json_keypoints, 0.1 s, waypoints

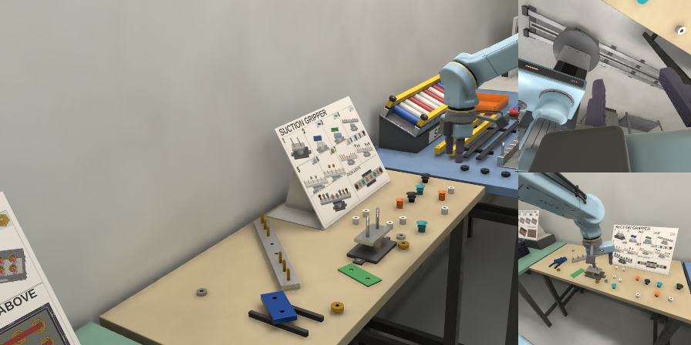R 461 -72 235, -1 -1 -100, 61 -79 0, 59. Base. Camera 28 1300 715, 56 -76 -34, -81 -58 -5
{"arm": {"points": [461.3, -71.9, 355.0, 436.3, -41.3, 235.0, 484.9, -103.6, 235.1]}, "base": [0.0, 0.0, 0.000]}

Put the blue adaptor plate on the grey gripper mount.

{"arm": {"points": [479.1, -28.5, 331.8, 448.8, -2.2, 212.1, 508.3, -54.1, 211.6]}}
